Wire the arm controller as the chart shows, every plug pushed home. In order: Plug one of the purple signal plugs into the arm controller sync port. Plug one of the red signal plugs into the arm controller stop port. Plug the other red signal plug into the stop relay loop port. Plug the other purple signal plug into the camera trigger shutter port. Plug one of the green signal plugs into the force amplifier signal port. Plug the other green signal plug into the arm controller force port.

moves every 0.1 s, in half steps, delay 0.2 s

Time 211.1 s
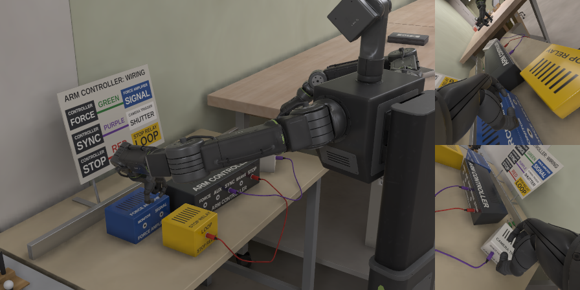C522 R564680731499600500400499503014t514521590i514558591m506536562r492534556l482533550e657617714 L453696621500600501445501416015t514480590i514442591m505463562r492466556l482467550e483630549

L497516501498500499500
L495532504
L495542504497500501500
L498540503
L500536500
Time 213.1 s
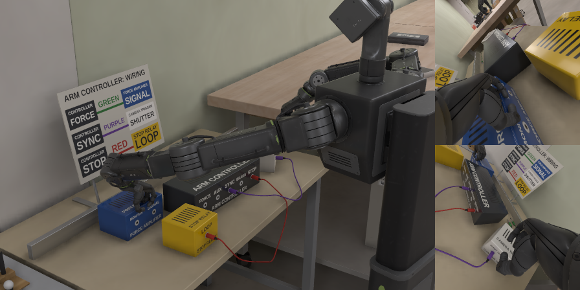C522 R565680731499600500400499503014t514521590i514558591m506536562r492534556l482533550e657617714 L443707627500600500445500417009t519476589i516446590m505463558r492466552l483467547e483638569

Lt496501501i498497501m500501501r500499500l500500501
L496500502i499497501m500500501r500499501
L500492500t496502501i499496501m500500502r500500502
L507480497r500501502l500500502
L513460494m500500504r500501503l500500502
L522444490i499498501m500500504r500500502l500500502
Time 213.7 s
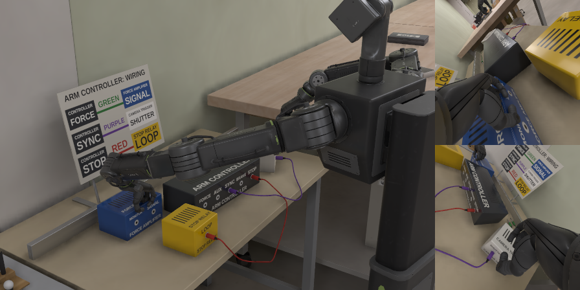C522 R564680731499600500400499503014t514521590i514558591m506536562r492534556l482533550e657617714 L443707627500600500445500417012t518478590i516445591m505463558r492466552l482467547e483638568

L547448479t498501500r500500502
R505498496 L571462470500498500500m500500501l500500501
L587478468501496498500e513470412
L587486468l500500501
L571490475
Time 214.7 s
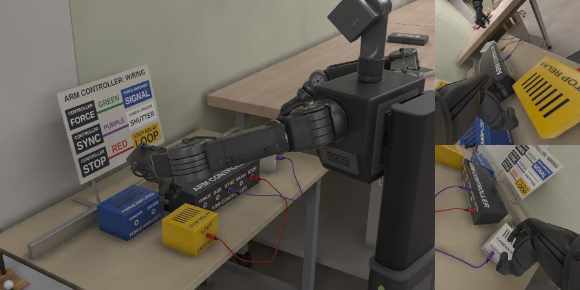C522 R564680730499600500400499503014t514521590i514558591m506536562r492534556l482533550e657617713 L464696619500600500447500415015t514479591i514442592m505463562r492466555l482467550e485628542

hold
L498516496
L491534495
L491544495
L495540497
L502536497
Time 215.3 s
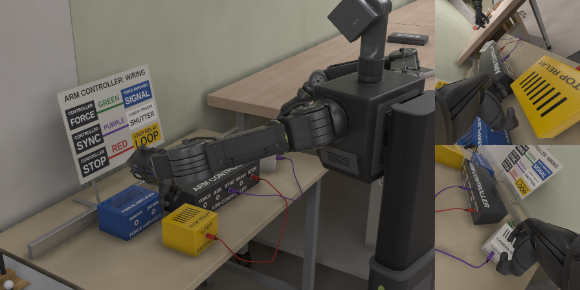C522 R564680730499600500400499503014t514521590i514558591m506536562r492534556l482533550e658617713 L464698619501600500447500415015t514479591i514442592m505463562r492466555l482467550e485629542

L508532495
L514522492
L519510488
L523502486
L526500483t501500500
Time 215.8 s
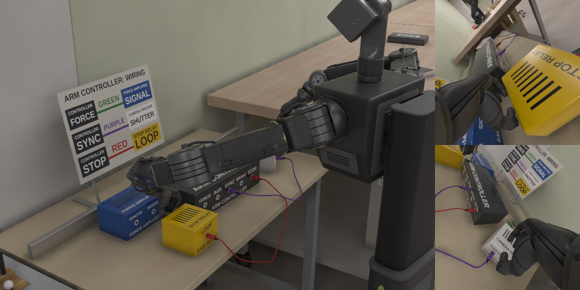C522 R564680730499600500400499503014t514521590i514558591m506536562r492534556l482533550e658617713 L464707618501600500447500415015t514479591i514442592m505463562r492466555l482467550e485632544

L531500479
L534500478t503500500i500501499
L526498483t504501500
hold
L509500493t505501500
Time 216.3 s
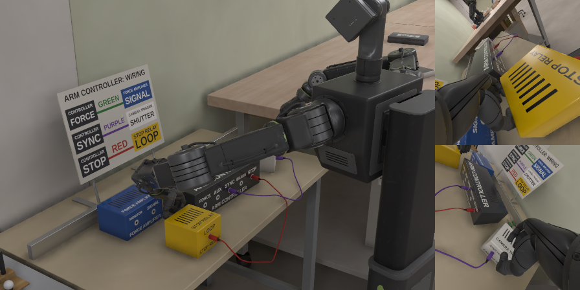C522 R564680731499600500400499503014t514521590i514558591m506536562r492534556l482533550e658617713 L467707616500600500447500415015t511479590i514441592m505463562r492466555l482467550e487631539

hold
Lt505500501i500501500
L508498495
R504498498 Lt505500501i500502500
hold
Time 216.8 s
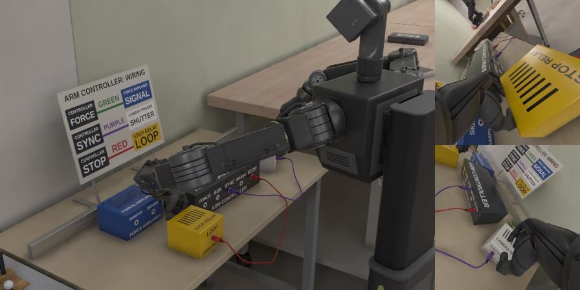C522 R564680731499600500400499503014t514521590i514558591m506536562r492534556l482533550e658617713 L469707615500600500447500415015t513479590i514442591m505463562r492466555l482467550e487631539

Lt506500500
hold
R500498500 L507496497t506503500i500498499
R494502506497506501500 L500490500
R485506514495514501500 L496476502t505503500
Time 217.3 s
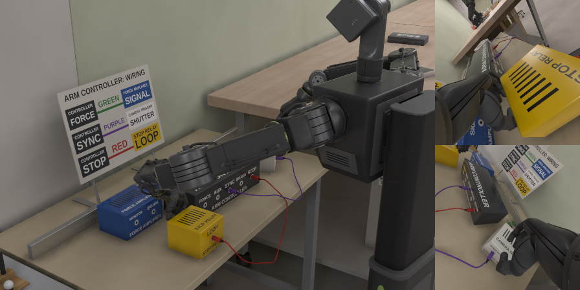C522 R564680731499600500400499503014t514521590i514558591m506536562r492534556l482533550e658617713 L469707615500600500447500415015t513480591i514442592m505463562r492466555l482467550e487631539

R474510524493524503500 L496456502t504503500i500498500
R464512532491530504500 L498438499t500499499i500500501
R459516538490534506500 L501422498t498494498i501504499m500500499r500500499l501500499
R454518542489538507500e446504512 L502414497t497487496i501511496m500500497r500500498l500500498e504468481
R451518543489540507500 L504414498t498500500i500500501m500501500r500500499l501500500
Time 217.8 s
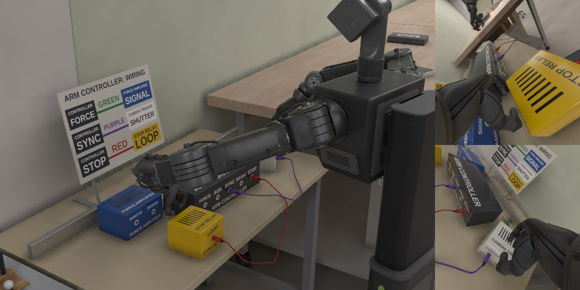C522 R560682735498600495401499515014t514521590i514558591m506536562r492534556l482533550e653618715 L468701615500600500447500415019t518483591i514440591m505463562r492466555l482467550e487629538

R451516543489540507500 L505420499500500500500t499502502i500497502m500500501r500500501l500500501
R452516541487540506500 L507436497t499505502i499495502
R452518541490540506500 L504456498
R452518541490540506500 L504476498
R454518542490540506500 L501490498
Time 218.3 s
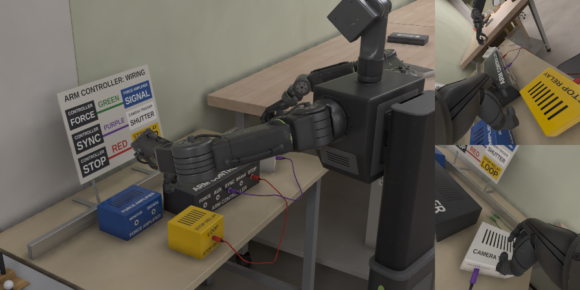C522 R548686744491599487410498544014t514521590i514558591m506536562r492534556l482533550e641619717 L468683615500600500447500415014t514479591i514442592m505463562r492466555l482467550e488623533

R458516540490536506500
R463514534491532507500e444508497
R471508525494524506500e453508497
R481504516496518502500e468502495
R492502509
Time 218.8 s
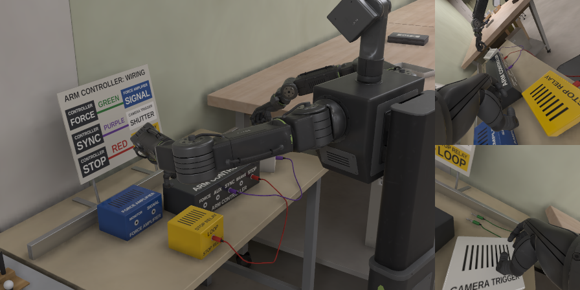C522 R538690753483597481426500567014t514521590i514558591m506536562r492534556l482533550e628622717 L468680615500600500447500415015t514480590i514442591m505463562r492466555l482467550e489622533

hold
hold
hold
B501499503
B505495514
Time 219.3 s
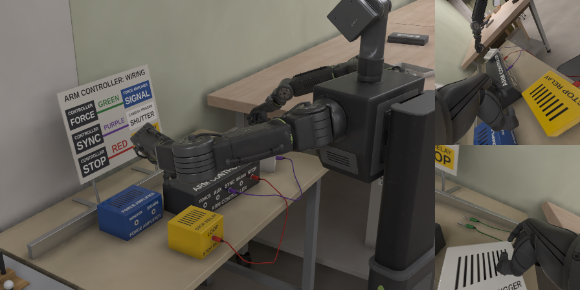C522 R535691756480596481432500573014t514521590i514558591m506536562r492534556l482533550e624623717 L468680615500600500447500415015t514480590i514442591m505463562r492466555l482467550e489622533

B512489531
B518484547
B521482555
B521482554
B517485545
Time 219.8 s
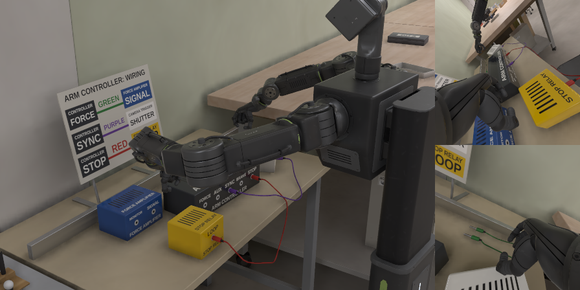C522 R517691754482596479424500565014t514521590i514558591m506536562r492534556l482533550e613623724 L466680607500600500456500410015t514480590i514442591m505463562r492466555l482467550e494622529

B511490530
hold
hold
hold
hold
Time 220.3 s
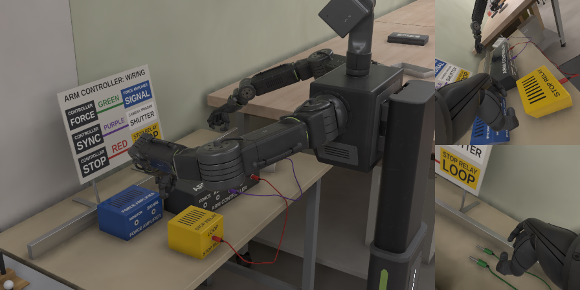C522 R499691752485596477417500556014t514521590i514558591m506536562r492534556l482533550e594623734 L465680600500600500467500406015t514480590i514442591m505463562r492466555l482467550e503622524

hold
hold
hold
hold
R502516492
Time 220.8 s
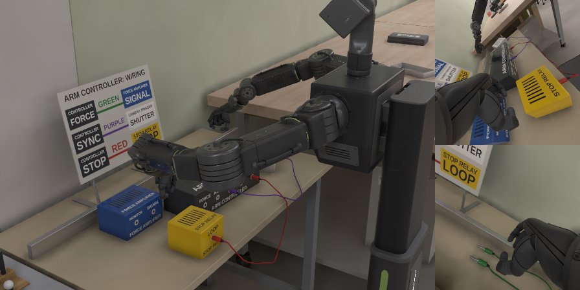C522 R499691752485596477417500556014t514521590i514558591m506536562r492534556l482533550e594623733 L465680600500600500467500406015t514480590i514442591m505463562r492466555l482467550e503622524

R501538487500498500500
R501568479500496500500
R500588477
R502602478499496502500
R502604480501496503500
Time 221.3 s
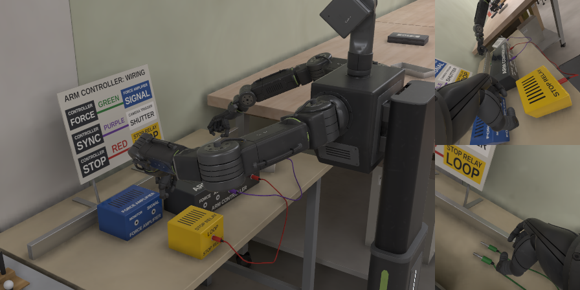C522 R498699749486596477416501555014t514521590i514558591m506536562r492534556l482533550e593626733 L465680599500600500467500406015t514480590i514442591m505463562r492466555l482467550e503622524

R503590488e473558472
R501572494
R501552498
R503538499
R503530499
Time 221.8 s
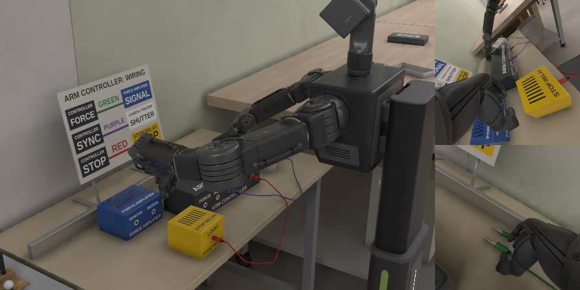C522 R498720746485596477415500553014t514521590i514558591m506536562r492534556l482533550e587639727 L465680599500600500467500406015t514480590i514442591m505463562r492466555l482467550e503622524

R503526499
R503518499
hold
hold
hold
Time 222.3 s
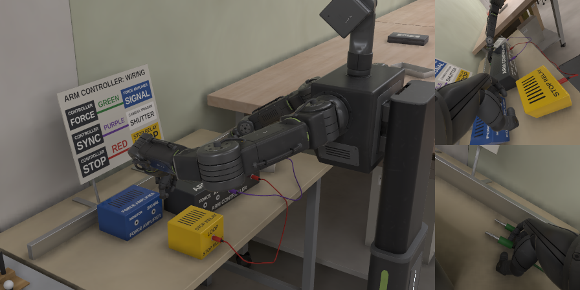C522 R498726746485596477415499553014t514521590i514558591m506536562r492534556l482533550e585645724 L465680599500600500467500406015t514480590i514442591m505463562r492466555l482467550e503622524

R501500498t500502501i500498501
R499500502t500504501i500496501
R496498502i500495501
Rt500504500i501495500
R500500500i501495500
Rt500502500i501495500
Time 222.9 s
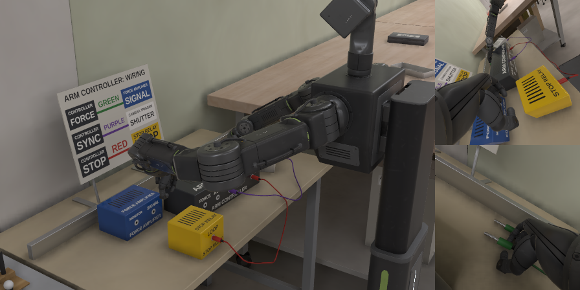C522 R497726747485596477415500553009t515524591i514554592m506536562r492534556l482533550e585646723 L465680599500600500467500406015t514480590i514442591m505463562r492466555l482467550e503622524

R503498499t500502500i501495500
Rt500498500i500499500
Rt500504498i501495497m500500499r500500499l500500499
Rt501510495i502490494m500500497r500500497l500500498
Rt501515493i502487492
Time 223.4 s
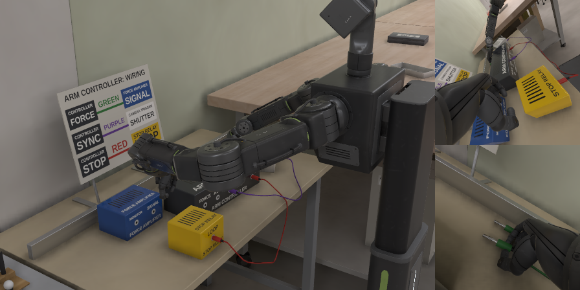C522 R497726747485596477415500553005t515526591i516549592m506536562r492534556l482533550e584646723 L465680599500600500467500406015t514480590i514442591m505463562r492466555l482467550e503622524

Rt501509496i501492495m500500497l500500498
Rt501506498i499494497m500500497r500500498l501500498
Rr500500498
Rm500500497r500500498l500500498
Rr500500498l500500498
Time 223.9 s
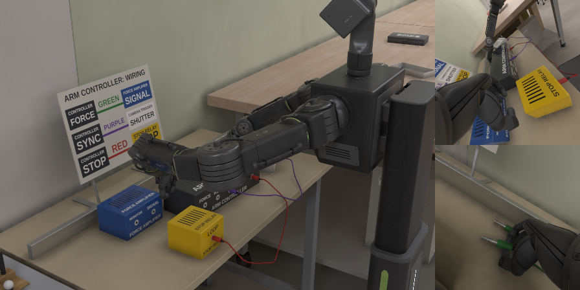C522 R497726747485596477415500553002t514527589i517548591m506536558r492534553l482533547e584646723 L465680599500600500467500406015t514480590i514442591m505463562r492466555l482467550e503622524

hold
Rm500500498r500500498l500501498
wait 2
Rm500501499r500501499l500501499
hold
R505496499
hold
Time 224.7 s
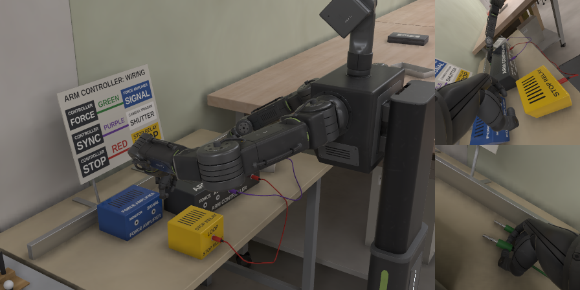C522 R497726747485596477415500553003t515527590i516548591m506537554r492534548l482535543e584646723 L465680599500600500467500406015t514480590i514442591m505463562r492466555l482467550e503622524

Rm500501499r499501499
hold
hold
R503484499
R503472499
R502460497
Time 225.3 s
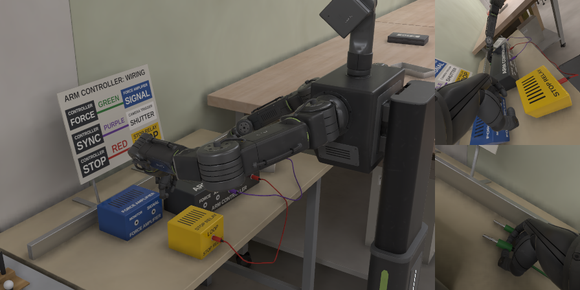C522 R497725747485596477415500553004t515527590i516548591m506538552r491535547l482535543e585646723 L465680599500600500467500406015t514480590i514442591m505463562r492466555l482467550e503622524

R501454494498502499500
R502444489499506497500e499444521
R499432483499510495500t502508497r500501499
R498414476497516493500
R496398467496522491500t502509496i502492496
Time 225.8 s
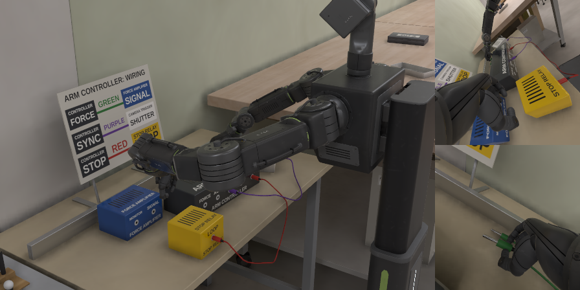C522 R497716746485596477416500555004t515527590i516548591m506538552r491535547l482535543e586638727 L465680599500600500467500406015t514480590i514442591m505463562r492466555l482467550e503622524

R495386465496524491500t502511495i502491495
R494380464496524491500t501512494i501490494
R494380464496524491500t502513493i501488493e497428501 Le499502502
R494380464496524491500t502514493i501487492e493426496
R494380464496524488500
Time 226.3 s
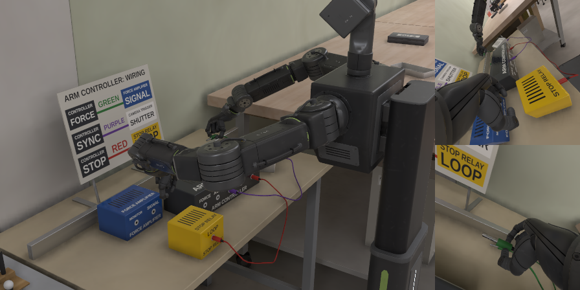C522 R495692739487596477427506568003t515528590i516548591m506538552r491536547l482535543e588621731 L465680599500600500467500406015t514480590i514442591m505463562r492466555l482467550e503622524

R494380464496524488500
R492380463494524490500
R492382463496524491500
R493388465496524491500e474440473
R495398469496520491500
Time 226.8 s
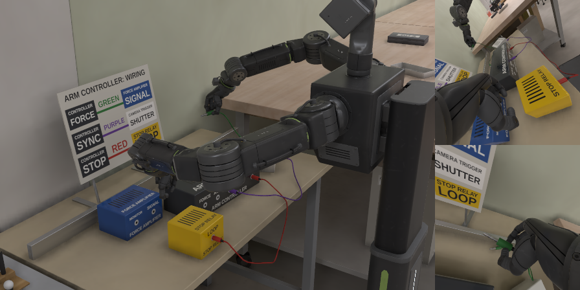C522 R493666731489597477443513581003t516528589i516548591m506538552r491536547l482535543e587606730 L465680599500600500467500406015t514480590i514442591m505463562r492466555l482467550e503622524

R497420475498516492500
R499442483497510493500
R501468491498506496500t501509496i502491495
Rt500505498i500494497
hold
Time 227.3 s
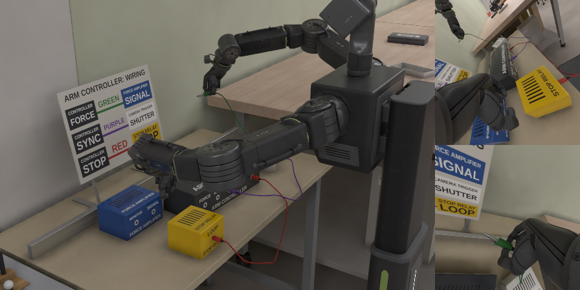C522 R492647726492597476455518587003t516528589i516548591m506538552r491536547l482535543e583595725 L465680599500600500467500406015t514480590i514442591m505463562r492466555l482467550e503622524

hold
hold
hold
hold
R503500502
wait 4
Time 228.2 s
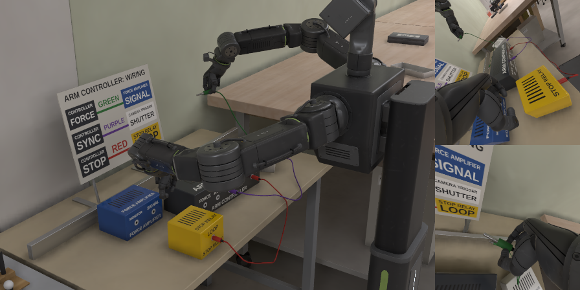C522 R491647726492597476455518588004t515527590i515548591m506538552r491536547l482535543e582595724 L465680599500600500467500406015t514480590i514442591m505463562r492466555l482467550e503622524

B500505500
B500513500
B500521500
B500529500
B500538500
B500545500
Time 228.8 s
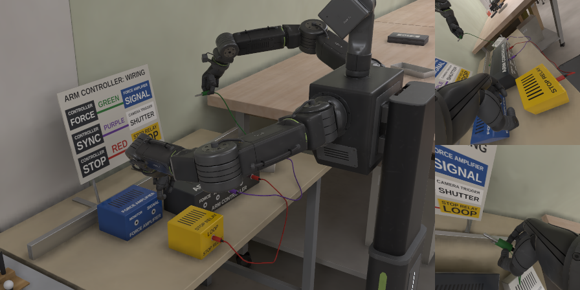C522 R489647723492596475455519587004t515527590i515548591m506538552r491536547l482535543e579595720 L463679596500600499467499406015t514480590i514442591m505463562r492466555l482467550e500622520

B499550499
B499554499
B500558500
B500560500
B500561500
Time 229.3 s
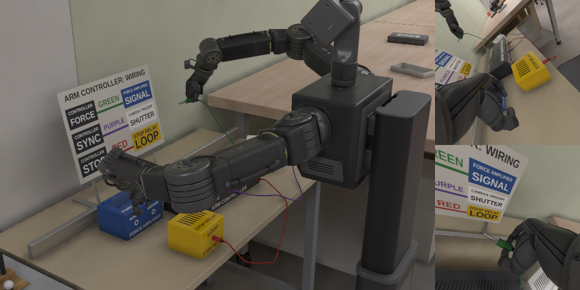C522 R475647701492597475456519588004t515527590i515548591m506538552r491536547l482535543e566595699 L449680574500600500467500406015t514480590i514442591m505463562r492466555l482467550e486622499

B500560500
B499558500
B499555499
B500550499
B500544500
